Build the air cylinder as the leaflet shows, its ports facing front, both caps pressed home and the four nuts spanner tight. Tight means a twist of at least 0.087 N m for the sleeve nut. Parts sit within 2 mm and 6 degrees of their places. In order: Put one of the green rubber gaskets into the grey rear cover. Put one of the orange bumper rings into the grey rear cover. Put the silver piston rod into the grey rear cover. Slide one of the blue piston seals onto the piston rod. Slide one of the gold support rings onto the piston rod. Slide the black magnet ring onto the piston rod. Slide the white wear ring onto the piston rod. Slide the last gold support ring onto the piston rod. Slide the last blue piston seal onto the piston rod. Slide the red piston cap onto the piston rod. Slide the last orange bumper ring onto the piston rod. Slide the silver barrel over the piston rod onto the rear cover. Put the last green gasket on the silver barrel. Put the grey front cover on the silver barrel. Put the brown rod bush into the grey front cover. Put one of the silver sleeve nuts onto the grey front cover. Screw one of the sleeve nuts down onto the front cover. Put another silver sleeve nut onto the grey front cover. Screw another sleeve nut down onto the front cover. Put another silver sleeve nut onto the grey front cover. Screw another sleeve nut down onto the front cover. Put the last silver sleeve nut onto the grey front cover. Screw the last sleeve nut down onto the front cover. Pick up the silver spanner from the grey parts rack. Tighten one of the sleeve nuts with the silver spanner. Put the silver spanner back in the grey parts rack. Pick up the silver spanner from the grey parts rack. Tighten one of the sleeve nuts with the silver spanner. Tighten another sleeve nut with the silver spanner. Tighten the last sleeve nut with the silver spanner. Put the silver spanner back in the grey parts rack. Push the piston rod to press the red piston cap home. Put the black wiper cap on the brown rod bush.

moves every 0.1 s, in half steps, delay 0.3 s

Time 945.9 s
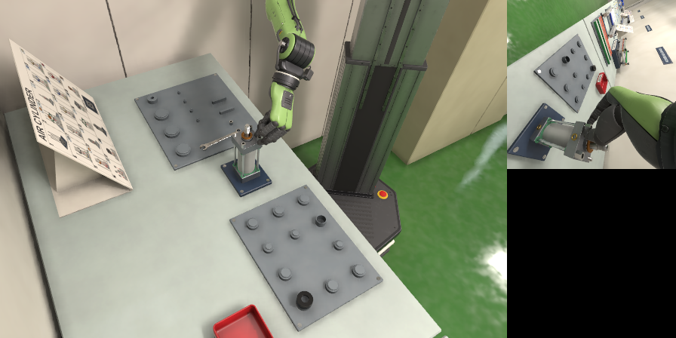C551 R508683420441580493524510403000t515536624i516558625m506543570r490540561e521632518

R499496499498530485500m500500497
R501496499498530485500t501509497i501491497m500500497r500501498
R503500500498532485500t502509497i501492497
R501500499496532483500t503509497m500501498r500501499
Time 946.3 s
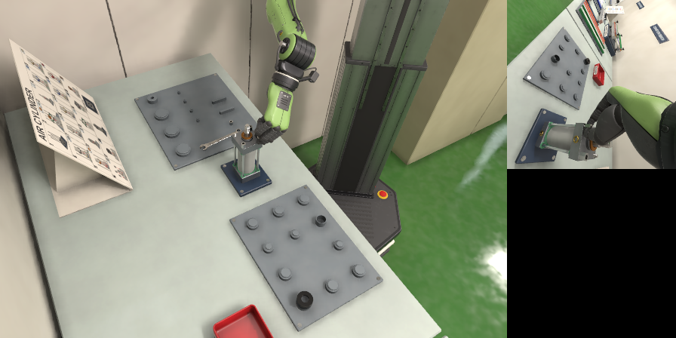C551 R508682420449586502505506400000t514539623i517553624m507543566r490541557e522633515

R500500500496532486500r500501499
R501500501496532486500
R501500501496532486500m499501499
R501500501496532486500t504508498i501494498
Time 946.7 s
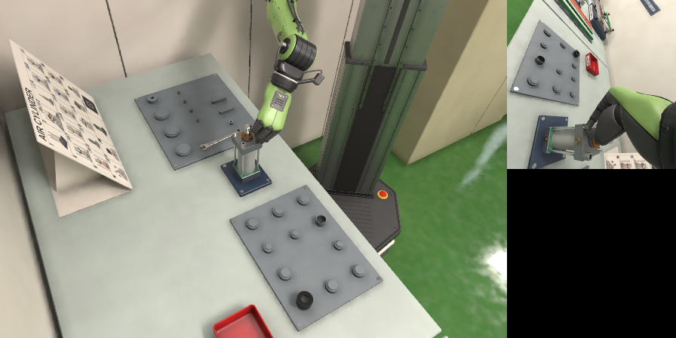C551 R508683420459591509486504401000t512539623i517552624m507544564r490542556e522634512

R500500500498534487500t505507498
R500500500498534487500
R501500501497532489500t504505498i501495498
R501502501495526490500t504504499i500496499
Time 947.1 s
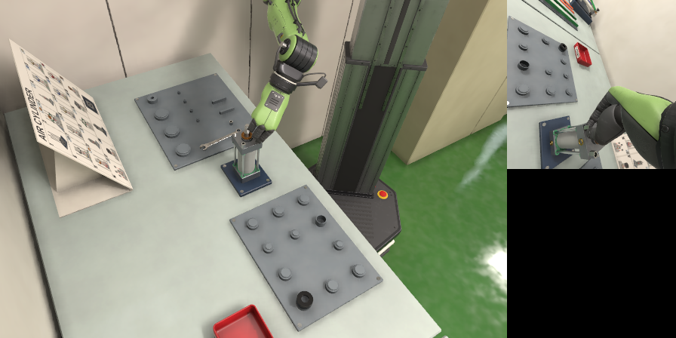C551 R508682420472595516461504408000t511540623i517553624m506545563r490543555e523636508

R501502501498520493500t503503500i500497499m500499501r500500501
R503502500498512496500t502500500i500499500m500499502r500499502
Rt501499500i500501500
R501502501t501495500i499505500m500500502r500499502
